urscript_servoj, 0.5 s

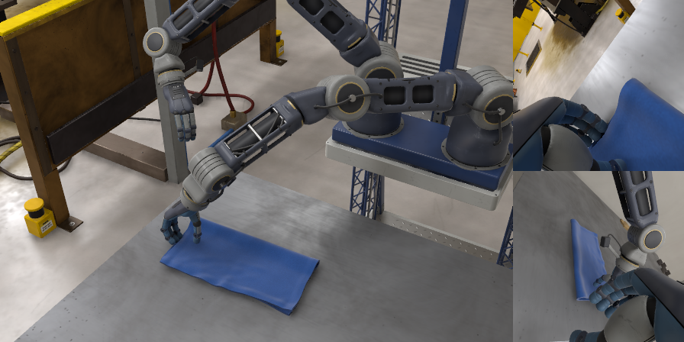R joints 61 38 8 90 38 71 -126, 562 -466 963, 5 7 -100, 60 79 9, 35, tips 13 15 104, 17 63 106, 4 64 105, -11 64 102. L joints -47 76 -28 40 54 50 -70, 744 -346 818, 10 18 -98, -12 98 17, 35, tips 12 -16 104, 18 -63 105, 4 -63 105, -10 -64 102. Torso joints 510. Camera 1534 368 1779, -67 -44 -60, -53 85 -2
servoj([1.0636, 0.6685, 0.1352, 1.5717, 0.6565, 1.2313, -2.1971]) # right
rq_move(143) # right
set_thumb([0.013, 0.015, 0.104]) # right
set_index([0.017, 0.063, 0.106]) # right
set_middle([0.004, 0.064, 0.105]) # right
set_ring([-0.011, 0.064, 0.102]) # right
servoj([-0.8154, 1.3222, -0.4898, 0.6934, 0.9373, 0.8797, -1.2280]) # left
rq_move(145) # left
set_thumb([0.012, -0.016, 0.104]) # left
set_index([0.018, -0.063, 0.105]) # left
set_middle([0.004, -0.063, 0.105]) # left
set_ring([-0.010, -0.064, 0.102]) # left
set_torso([0.510])

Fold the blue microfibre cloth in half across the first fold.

servoj([1.0627, 0.6692, 0.1353, 1.5707, 0.6566, 1.2305, -2.1960]) # right
rq_move(142) # right
set_thumb([0.013, 0.016, 0.104]) # right
set_middle([0.004, 0.063, 0.105]) # right
set_ring([-0.011, 0.063, 0.102]) # right
servoj([-0.8143, 1.3241, -0.4851, 0.6982, 0.9374, 0.8741, -1.2332]) # left
rq_move(159) # left
set_thumb([0.013, -0.021, 0.104]) # left
set_index([0.018, -0.061, 0.105]) # left
set_ring([-0.010, -0.058, 0.102]) # left
